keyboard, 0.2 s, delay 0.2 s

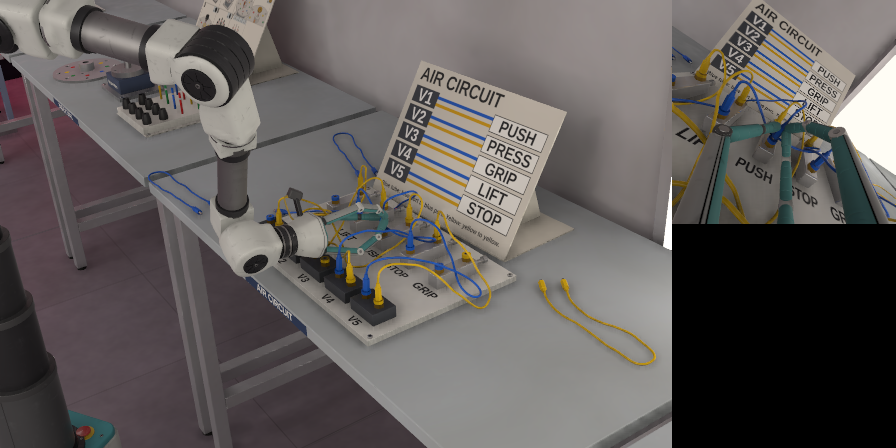R 29 830 1530, 84 13 53, 54 -7 -84, 4, tips 0 -12 198, 6 4 198, -1 5 197. Base. Camera 902, -3 48 88, 100 7 0

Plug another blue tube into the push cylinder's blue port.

> r6 z32
